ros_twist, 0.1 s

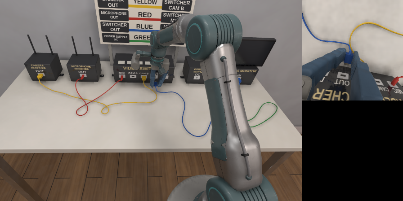R 537 380 46, -1 5 -100, -35 94 5, 19. Base. Camera -204 184 637, 71 19 -68, 31 -95 5

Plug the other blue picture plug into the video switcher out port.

twist: {linear: {x: 0.014, y: 0.009, z: 0.003}, angular: {x: 0.00, y: 0.00, z: 0.00}}
gripper: {position: 0.000}
cmd_vel: {linear: {x: 0.000, y: 0.000}, angular: {z: 0.00}}
